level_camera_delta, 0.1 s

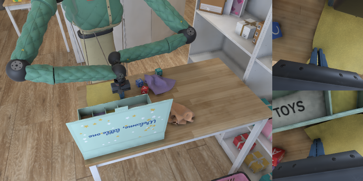R -129 947 945, 1 100 0, -96 1 -27, 1. L -158 947 1074, 0 100 0, -96 0 -27, 5. Base. Camera 962, -3 68 73, 100 4 0

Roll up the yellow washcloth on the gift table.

R496503499500500501506 L497503500500500500499 B500500500
